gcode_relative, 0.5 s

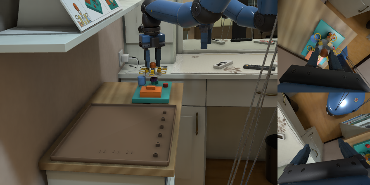R 334 -391 157, 0 0 -100, 0 100 0, 94. L 502 -119 125, 0 0 -100, -81 -59 0, 34. Base. Camera 81 1111 481, 35 -87 -34, -93 -35 -5

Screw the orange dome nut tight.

T2 G91 G1 X0.1 Y-0.5 Z0.0 A0.0 B-0.1 C0.6 S25.1
